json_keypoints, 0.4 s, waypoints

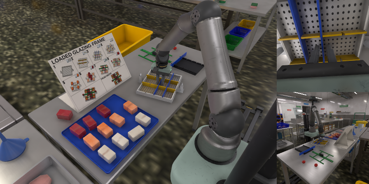R 481 -253 27, 0 0 -100, 96 28 0, 20. Base. Camera -8 547 749, 48 -58 -65, -78 -63 -1
{"arm": {"points": [480.6, -253.1, 147.4, 461.5, -258.6, 27.4, 499.9, -247.2, 27.5]}, "base": [0.0, 0.0, 0.000]}

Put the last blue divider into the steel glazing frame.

{"arm": {"points": [480.6, -253.2, 155.4, 461.5, -258.7, 35.4, 499.9, -247.4, 35.4]}}
